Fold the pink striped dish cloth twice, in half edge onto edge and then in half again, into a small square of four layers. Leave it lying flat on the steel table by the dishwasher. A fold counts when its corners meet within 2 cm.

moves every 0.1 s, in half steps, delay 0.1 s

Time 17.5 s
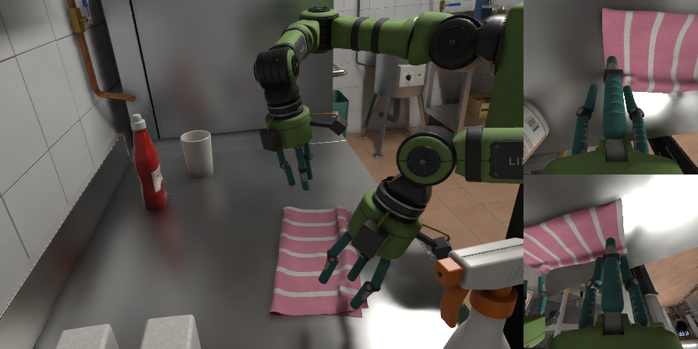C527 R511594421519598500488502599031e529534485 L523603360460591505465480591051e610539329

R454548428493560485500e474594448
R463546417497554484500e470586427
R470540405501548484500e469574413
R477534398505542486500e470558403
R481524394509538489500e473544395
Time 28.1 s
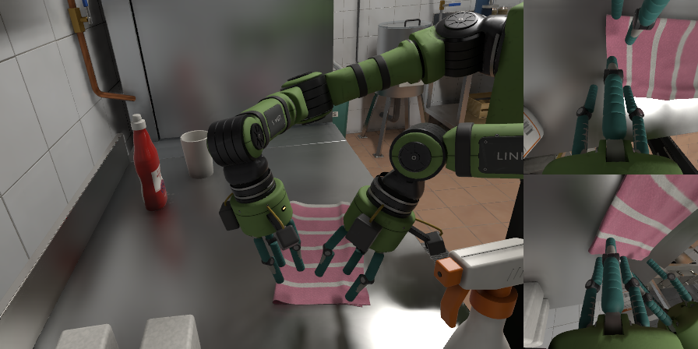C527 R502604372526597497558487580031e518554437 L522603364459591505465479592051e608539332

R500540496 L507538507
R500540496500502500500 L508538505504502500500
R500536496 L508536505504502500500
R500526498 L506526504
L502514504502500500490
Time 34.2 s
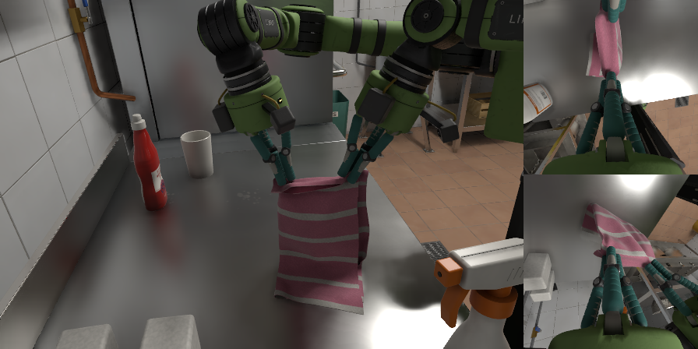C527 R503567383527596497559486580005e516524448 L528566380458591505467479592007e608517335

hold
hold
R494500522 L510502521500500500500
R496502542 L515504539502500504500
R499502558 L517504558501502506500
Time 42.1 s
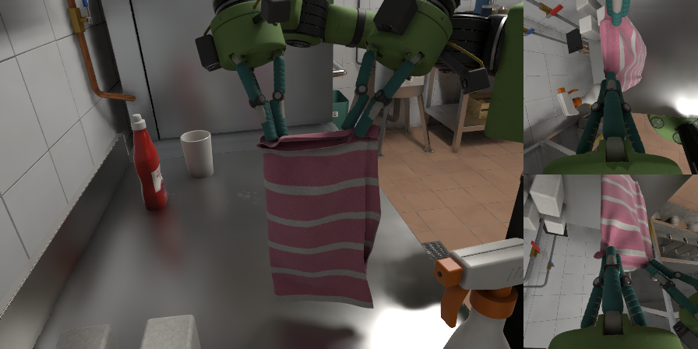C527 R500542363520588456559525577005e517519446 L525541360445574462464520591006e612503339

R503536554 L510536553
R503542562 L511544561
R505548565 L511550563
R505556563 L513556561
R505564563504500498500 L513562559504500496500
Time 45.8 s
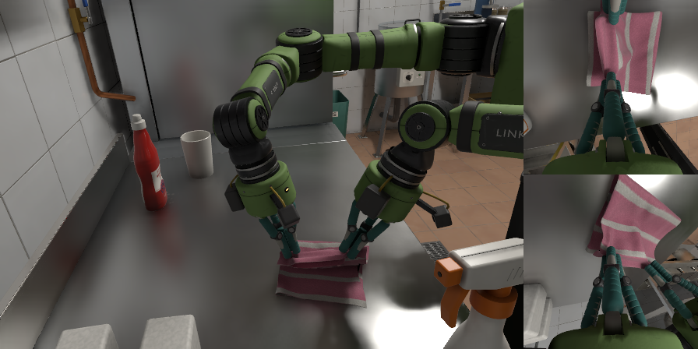C527 R504601378527596496562486577005e515535444 L528600374459591507469479593005e609540331

hold
L504500500
hold
R494502499500502502500 L502504498498502498500
R496512498498510502500 L501518490496510500500
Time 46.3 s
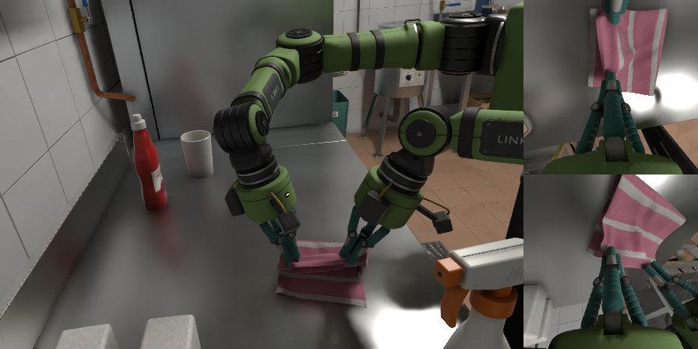C527 R504601378526596495562487578005e515535444 L528600373459591507469479593005e609540331

R498526498496516502500 L502536480496516500500
R498538496496518504500 L500546474496518500500
R497544494496516504500 L500546474496514500500
R495542494498510502500 L500538482
R494536496500506500510 L499526486498504500511
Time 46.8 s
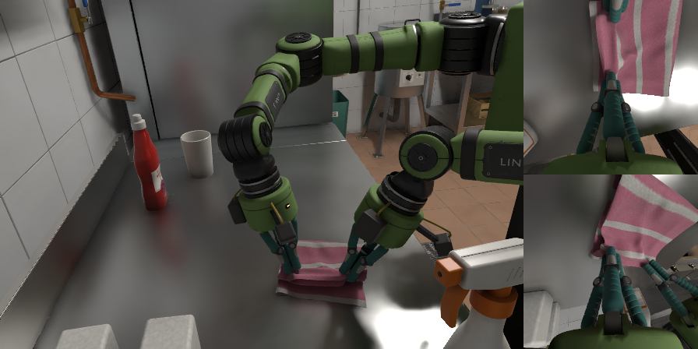C527 R504607377525596491569490572005e515538446 L527607370460591508479482596005e610544330

R497520494500502502505 L497512488
R501508492500500502510 L493498487500500500523
R503498488 L487492485
R503496486500500500516 L485492485500500500524
R501496486 L483494483
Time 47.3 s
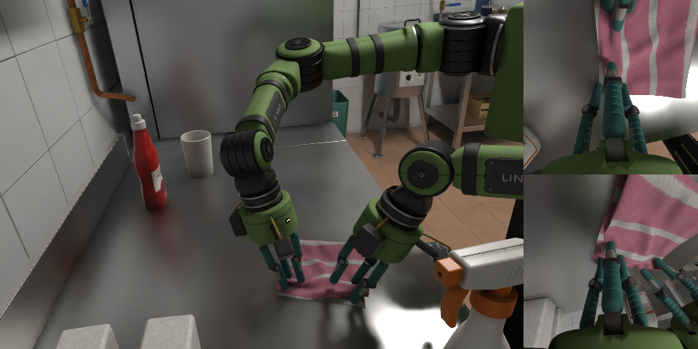C527 R504611375524597490570490570023e515539443 L526609366460591508480482596037e610546330

R501494488 L485496485
R501486492 L489492491
R501474494 L494488496
R499470488 L495480490
R496476482 L496482480
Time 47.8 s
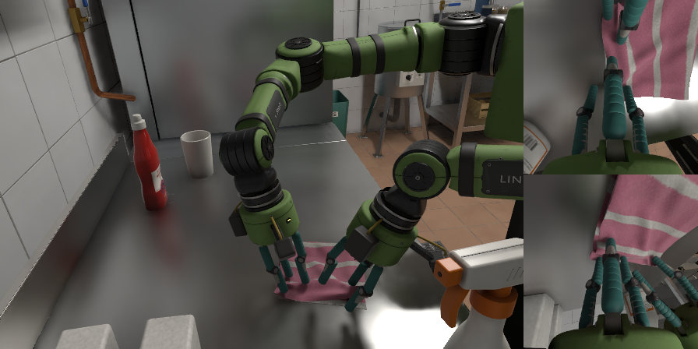C527 R504608373524597490570490570030e515538442 L523607364460591509481482597051e610545331

R494496473 L492496473
R492514475 L492514473
R495528484 L495528484
R497530494 L497528494
R500522500 L500522500
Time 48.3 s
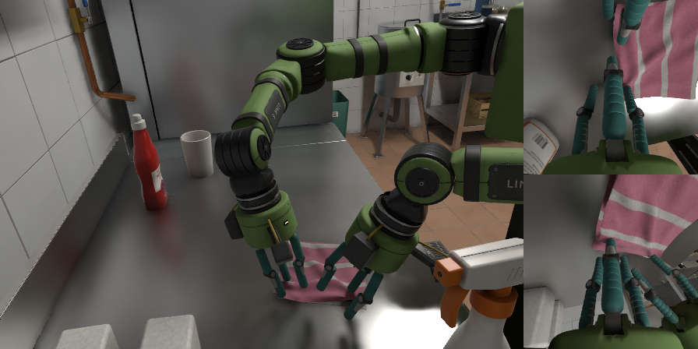C527 R502609368524597490570490570030e515539437 L522608359460591509480482596051e610546330

R500506500 L502508500
R500486500 L500486500e498484498
R500466500 L500468500
R499450506504500498500 L501450506504500498500
R503442510506500499500 L505444512506500497500
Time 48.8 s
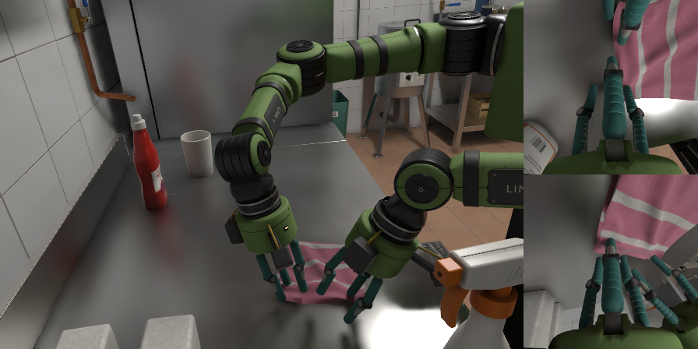C527 R502608368524597490570490570030e515538437 L522607359460591509480482596051e610544330

R505444514506500499500 L505444514
R505452514 L505452512
R503470510 L501470510
hold
hold
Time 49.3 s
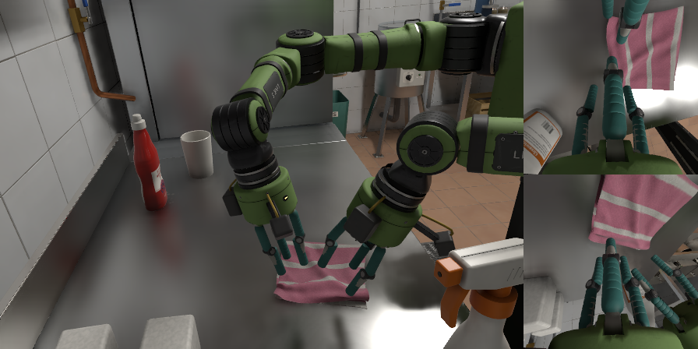C527 R503597371525597493570487570030e515534440 L523597362461592511480480596051e610540329

hold
L500500498
R496494504500500500517 L510498499500500500510
R478468518 L542496498
R461440533500500500530 L577494496500500500519
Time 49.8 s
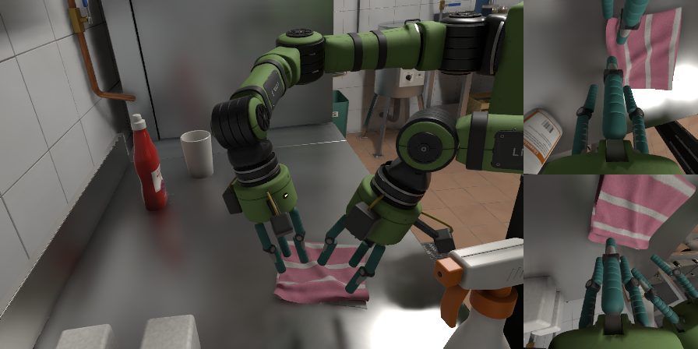C527 R503597371525597493570487570034e515534440 L523597362461592511480480596053e610540329

R450420542e500466518 L603494495e565484423
R448416544500500500524 L613492496500500500511e568482428
R446416544 L613494496e570480434
R448424542 L603494497
R465448529 L568498498
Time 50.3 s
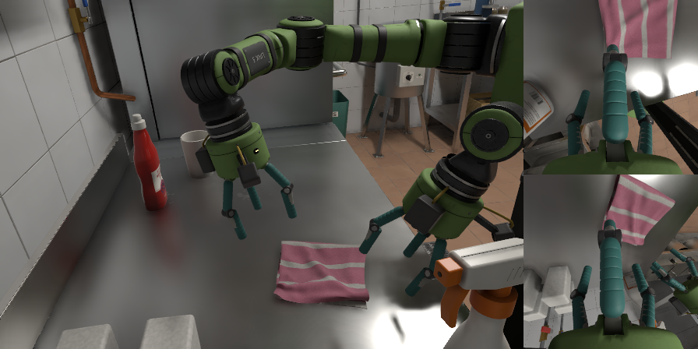C527 R493581379525597492570487570082e516528443 L544595361460591511480480596082e623536314

L534498499
hold
hold
hold
hold
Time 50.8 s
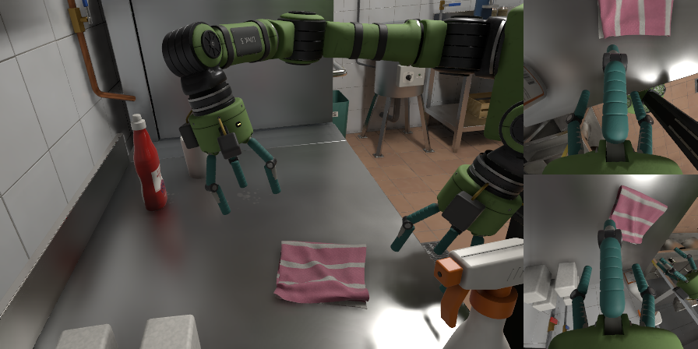C527 R489575383525597493570487570082e516526443 L553595361461591511480480596082e629535310

L496502502502500502493
L475508506503500508500
L453516510505500516486
L437522515506500523500
L430522516508500525493
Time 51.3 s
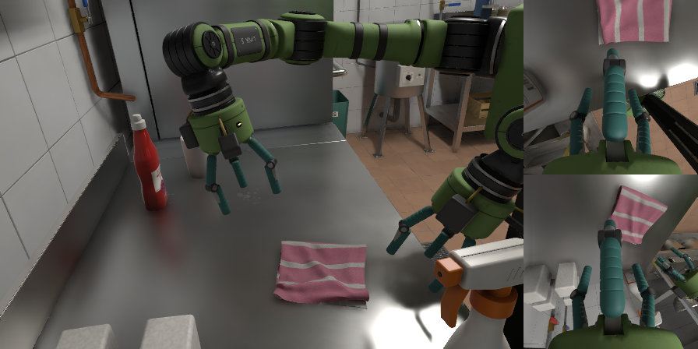C527 R489575383525597493570487570082e516526443 L548596362456589513481477596068e627539311

L430522516508500525500
L430520516508500527493
L432520516508500527500
L432520516508500527493e484542525
L431520514506500527500e484538527
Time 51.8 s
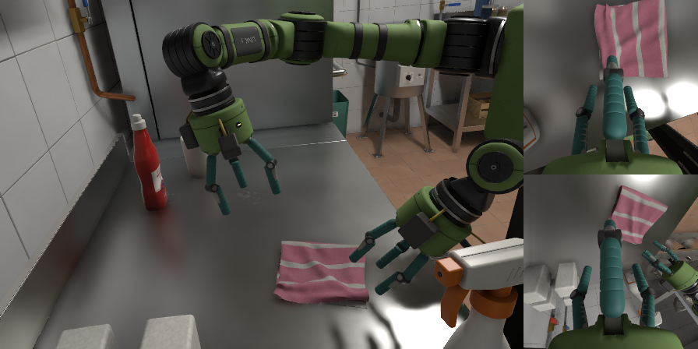C527 R489575383525597493570487570082e516526443 L532601365440578518487468594050e623549316

L435520515506500525500
L457514510504500518500
L480506504
hold
hold
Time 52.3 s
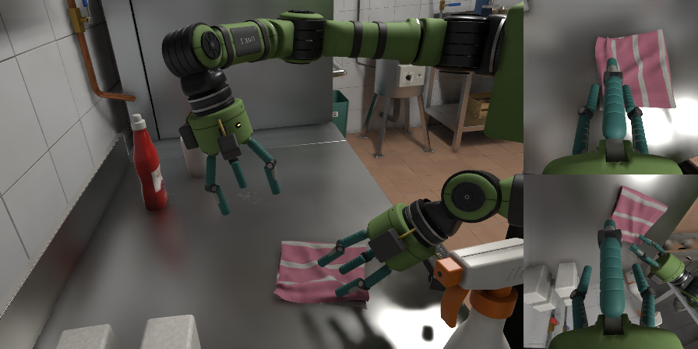C527 R488575383525597493570487570082e516526443 L522604368430568520491464593046e621554320

L500500500
hold
L498500502
L498500502
hold
hold
